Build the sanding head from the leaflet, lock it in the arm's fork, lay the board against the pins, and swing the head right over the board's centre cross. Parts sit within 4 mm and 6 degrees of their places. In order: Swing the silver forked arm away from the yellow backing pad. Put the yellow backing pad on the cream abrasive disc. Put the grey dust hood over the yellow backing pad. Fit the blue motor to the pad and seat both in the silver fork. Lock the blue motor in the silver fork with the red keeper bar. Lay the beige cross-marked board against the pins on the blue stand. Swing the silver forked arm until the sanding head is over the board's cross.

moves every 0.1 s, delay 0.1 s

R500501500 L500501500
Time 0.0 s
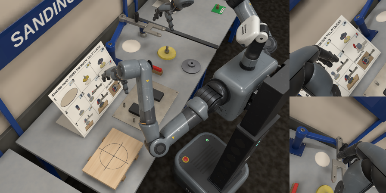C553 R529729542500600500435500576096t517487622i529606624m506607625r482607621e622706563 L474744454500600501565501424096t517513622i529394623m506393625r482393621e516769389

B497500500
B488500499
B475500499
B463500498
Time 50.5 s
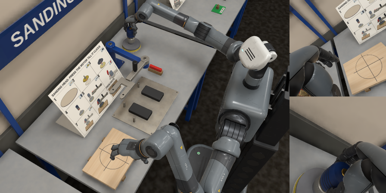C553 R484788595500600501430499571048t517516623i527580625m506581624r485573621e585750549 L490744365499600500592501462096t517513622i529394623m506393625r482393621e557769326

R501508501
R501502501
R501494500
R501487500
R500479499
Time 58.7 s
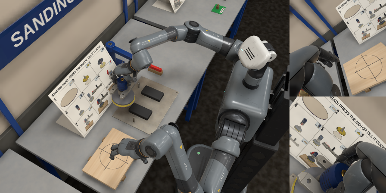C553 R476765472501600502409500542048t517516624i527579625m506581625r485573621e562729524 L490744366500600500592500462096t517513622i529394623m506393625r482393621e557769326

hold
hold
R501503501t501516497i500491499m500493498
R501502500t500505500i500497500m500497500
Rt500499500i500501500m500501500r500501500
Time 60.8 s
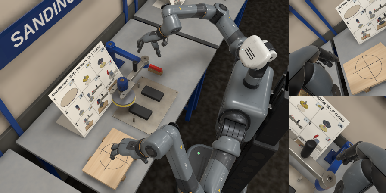C553 R511754516500600501408500540095t517490623i529601625m506603625r482603621e601728557 L490744366500600500592501462096t517513622i529394623m506393625r482393621e557769326

R524534531500499500500
R520540525
R515545519
R511548515
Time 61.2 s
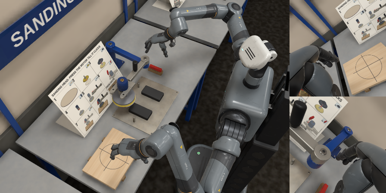C553 R521769528500600501408500539095t517490623i529601625m506603625r482603621e620730562 L490744366500600500592501462096t517513622i529394623m506393625r482393621e557769326

R510549513
R508543510
R506533507499500500500
R504519504
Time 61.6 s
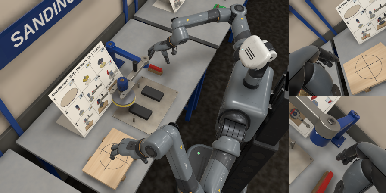C553 R525787533500600501408500539095t517490623i529601625m506603625r482603621e628732562 L490744366500600500592501462096t517513622i529394623m506393625r482393621e557769326

hold
R500503500
hold
hold
hold
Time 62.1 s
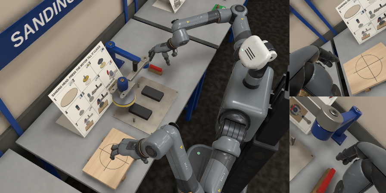C553 R526790534500600500408500539095t517490623i529601625m506603625r482603621e629733562 L490744366500600500592501462096t517513622i529394623m506393625r482393621e557769326

hold
R499503500
hold
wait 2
R496512502
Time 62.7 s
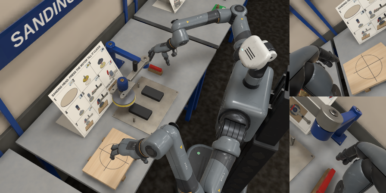C553 R526790534500600500408500539095t517490623i529601625m506603625r482603621e629733562 L490744366500600500592501462096t517513622i529394623m506393625r482393621e557769326

R492522505t500502501i500499500m500499500r500498500
R490529506t500504501i500499500m500500499
R490530506t500508502i500498500m500499500
R494528503t500499500i500504499m500501500
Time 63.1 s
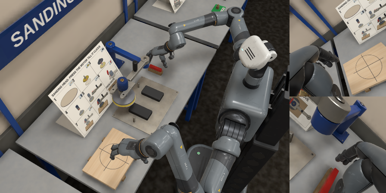C553 R522798536501600500408501539091t517493624i528597626m506603625r483601621e626737563 L490744366500600500592501462096t517513622i529394623m506393625r482393621e557769326

R498524501t500502500i500504499m500499500r500496500
R500519501t500498499i500505498m500498500r500497500
R500515500t500503500i500499499m500496500r500497500
Ri500498499m500495500
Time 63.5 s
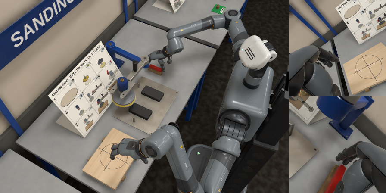C553 R521807537500600500408500539089t517495624i528599625m506601625r483598621e624741563 L490744366499600500592501462096t517513622i529394623m506393625r482393621e557769326

R500505500i500501500m500500499
Rt500506501i500498501m500499500
Rt500503500i499495500m500496500r501494500
Ri499490499m500490500
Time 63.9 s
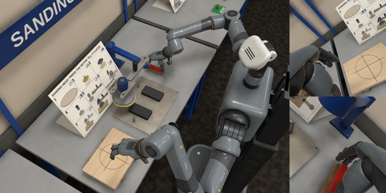C553 R521808537500600500408500539083t517499624i528598625m506599624r483597621e624742563 L490744366500600500592501462096t517513622i529394623m506393625r482393621e557769326

Rt500501499i499492499m500495500r501494500
Rt500497499i500497499m500500501r500496500
Rt500502500i500501500m500499500r500495500
Rt500506501i500499501m500497500
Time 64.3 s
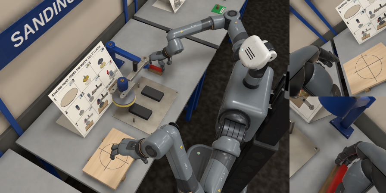C553 R521808537500600500408500539076t517499623i527589624m506594625r484589621e624742563 L490744366500600500592501462096t517513622i529394623m506393625r482393621e557769326

Rt500512501i500494501m500494500r500500501
Rr500498500
Rm500494500
R500499500m500493499r500497500
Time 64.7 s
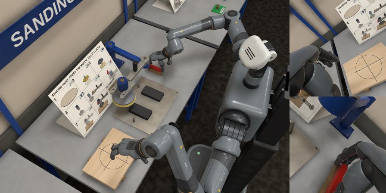C553 R521808537500600500408500539070t517503624i527584625m506594625r484587621e624742563 L490744366500600500592501462096t517513622i529394623m506393625r482393621e557769326

R500492500m500492499
R500485500r500499500
R500481500i500499500
R499474498
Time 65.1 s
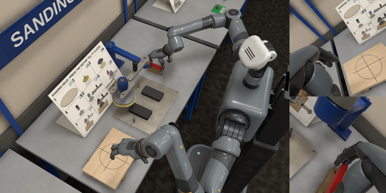C553 R521803537500600500408500539070t517503624i527583625m506594624r484584621e624740563 L490744366500600500592501462096t517513622i529394623m506393625r482393621e557769326

R498464496
R496457494
R494454492
R494452491
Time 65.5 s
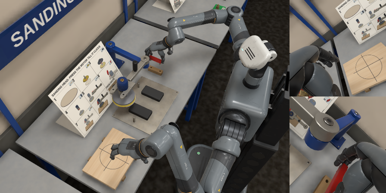C553 R520785535500600500408500539069t517503624i527583625m506594624r484584621e624735563 L490744366500600500592501462096t517513622i529394623m506393625r482393621e557769326

R494452490
R493452490
R493453490
R490455485
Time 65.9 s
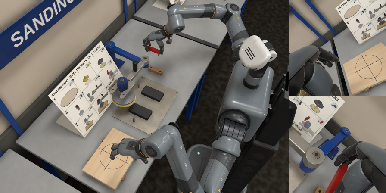C553 R517763531500600500408500539069t517503624i527583625m506594624r484584621e619731562 L490744366499600500592501462096t517513622i529394623m506393625r482393621e557769326

R485460478
R480469470501501500500
R475480463
R472488459
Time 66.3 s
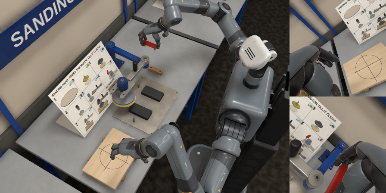C553 R509746520500600500408500540069t517503624i527583625m506594624r484584621e605727558 L490744366499600500592501462096t517513622i529394623m506393625r482393621e557769326

R471490458
R471491458500501501500
R472492458
R472492457
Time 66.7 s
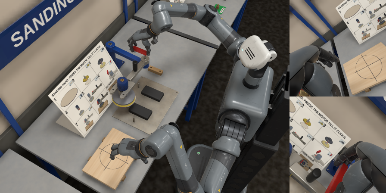C553 R496740502501600500409500541069t517503624i527583625m506594624r484584621e585723548 L490744366499600500592501462096t517513622i529394623m506393625r482393621e557769326

R472491458
R472491458
R471493458500501501500
R472500458
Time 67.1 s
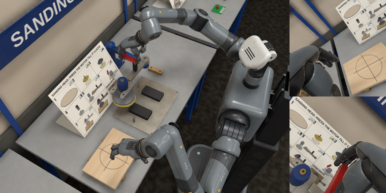C553 R484735483501600501409500541069t517503624i527583625m506594624r484584621e570718532 L490744366499600500592501462096t517513622i529394623m506393625r482393621e557769326

R473512460
R476526466
R482538474
R487543483499501501500
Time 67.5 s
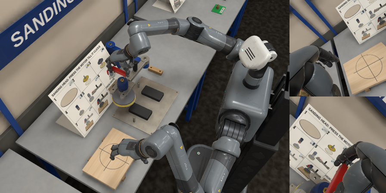C553 R473741467501600501409500542069t517503624i527583625m506594624r484584621e561716514 L490744365500600500592501462096t517513622i529394623m506393625r482393621e557769326

R493542491
R497537496
R500533499
R500524500
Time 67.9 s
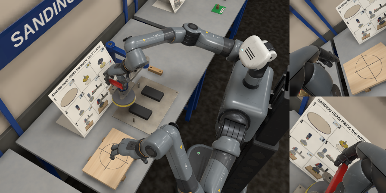C553 R470757463500600500410500543069t517503624i527583625m506594624r484584621e558723512 L490744366500600500592501462096t517513622i529394623m506393625r482393621e557769326

hold
R500504500
R501503500
hold
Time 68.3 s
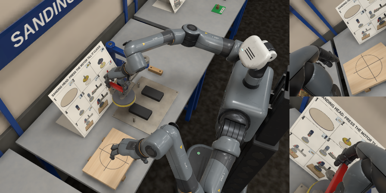C553 R469761463500600500410500543069t517503624i527583625m506594624r484584621e558726512 L490744366500600500592501462096t517513622i529394623m506393625r482393621e557769326

hold
R502508501500499500500
R504514501500498500500
R503513502
